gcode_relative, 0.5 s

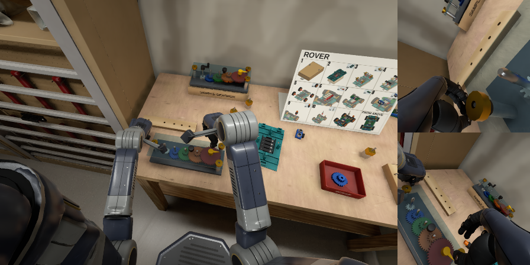R 440 47 164, 0 0 -100, 91 42 0, 29, tips 15 25 124, 24 69 125, 6 69 125, -10 40 66, -21 39 60. L 485 337 25, 10 36 -93, -99 2 -10, 11, tips 15 -34 124, 24 -60 125, 6 -62 125, -10 -42 57, -21 -41 51. Base. Head 12 55. Camera 103 16 684, 56 12 -82, 21 -98 0

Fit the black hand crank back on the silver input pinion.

T2 G91 G1 X-1.0 Y1.5 Z25.8 A-6.4 B2.0 C-0.1 S0.0
T2 M100 (ring) -0.1 -1.1 -1.0
T2 M100 (little) -0.4 -0.6 -1.2
